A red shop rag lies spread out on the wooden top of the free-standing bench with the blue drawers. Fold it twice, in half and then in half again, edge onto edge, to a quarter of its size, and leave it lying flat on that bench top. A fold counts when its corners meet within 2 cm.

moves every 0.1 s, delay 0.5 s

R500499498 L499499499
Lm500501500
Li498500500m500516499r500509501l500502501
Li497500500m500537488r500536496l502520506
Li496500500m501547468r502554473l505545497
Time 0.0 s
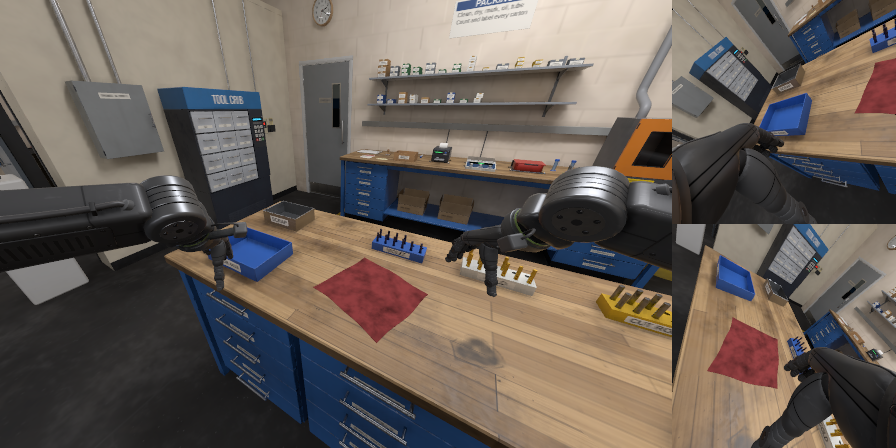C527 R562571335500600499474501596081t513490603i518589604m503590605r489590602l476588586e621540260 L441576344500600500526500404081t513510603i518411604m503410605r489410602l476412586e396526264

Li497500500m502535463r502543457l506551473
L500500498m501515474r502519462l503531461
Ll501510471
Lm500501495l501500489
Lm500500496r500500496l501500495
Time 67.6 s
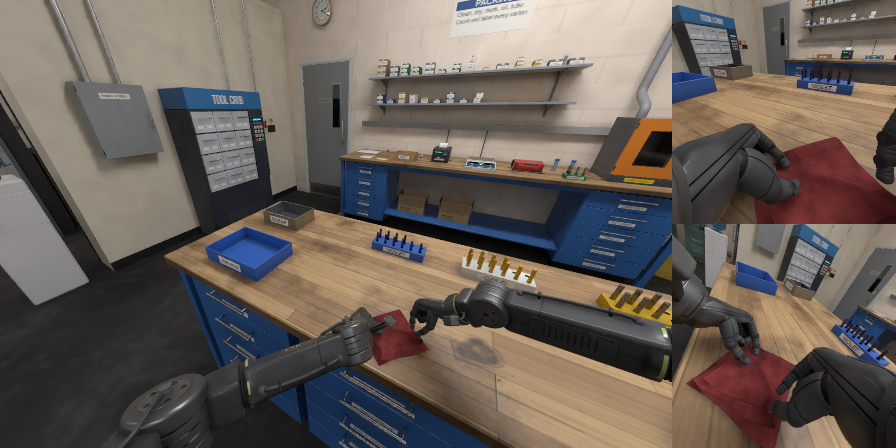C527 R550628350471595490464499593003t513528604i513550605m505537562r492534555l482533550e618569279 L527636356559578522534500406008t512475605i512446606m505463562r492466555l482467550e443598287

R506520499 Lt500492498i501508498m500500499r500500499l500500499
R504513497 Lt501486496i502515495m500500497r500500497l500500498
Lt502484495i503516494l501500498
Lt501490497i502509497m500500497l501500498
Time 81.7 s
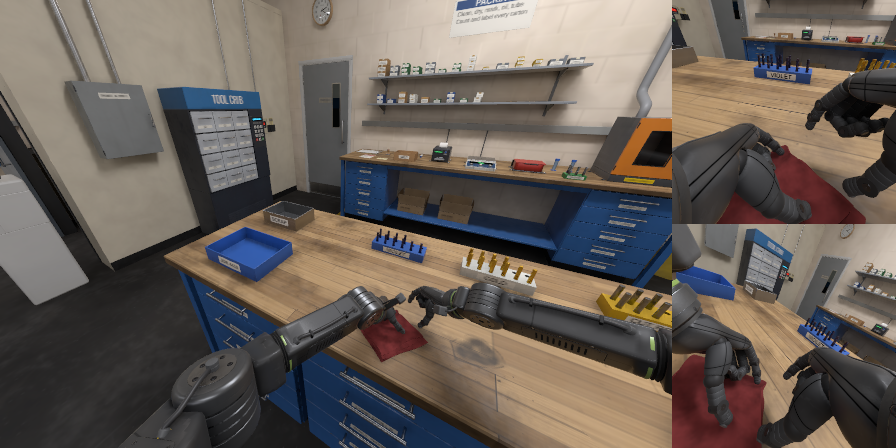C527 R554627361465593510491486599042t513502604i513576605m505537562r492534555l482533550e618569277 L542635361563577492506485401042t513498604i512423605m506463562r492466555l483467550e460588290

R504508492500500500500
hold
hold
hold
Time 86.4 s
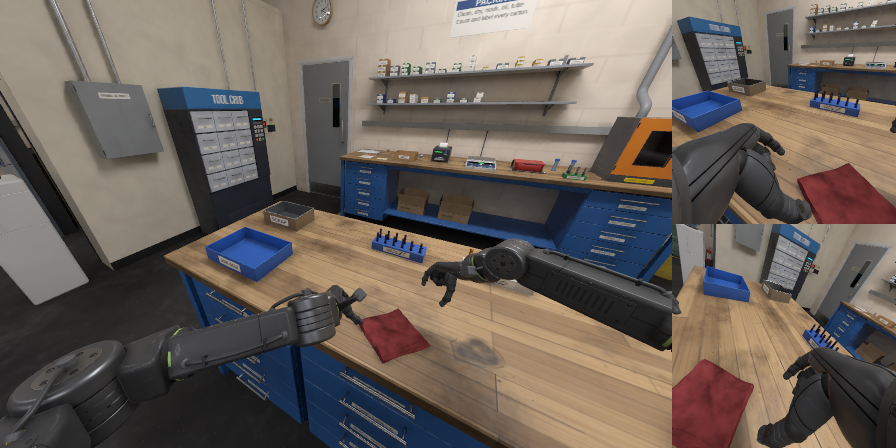C527 R562608361470595492474499596042t512502604i513576605m505537562r492534555l482533550e619565276 L509608347559578522535500406042t513498604i513424605m506463562r492466555l483467550e420581288

hold
hold
hold
hold
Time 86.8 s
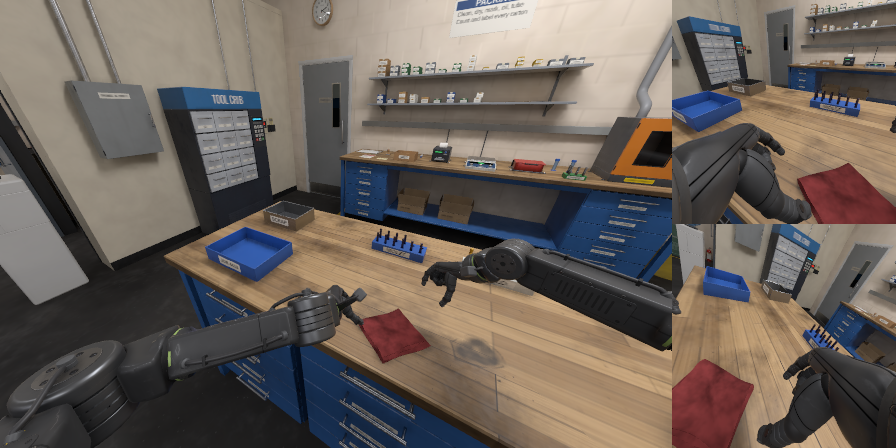C527 R562608361470595492474499596042t512502604i513576605m505537562r492534555l482533550e619565276 L509608347559578522535500406042t513498604i513424605m506463562r492466555l483467550e420581288

done
